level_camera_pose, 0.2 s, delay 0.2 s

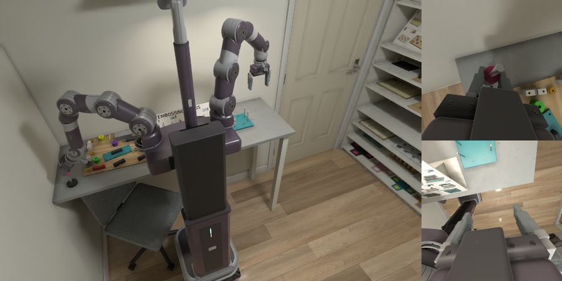R 231 707 1295, 0 100 0, 94 0 34, 94. L -846 984 954, -64 77 7, 11 0 99, 33. Base. Camera 1094, -3 65 76, 100 5 0
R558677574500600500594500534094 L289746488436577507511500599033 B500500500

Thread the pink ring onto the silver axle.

L289749488436577507511500599000
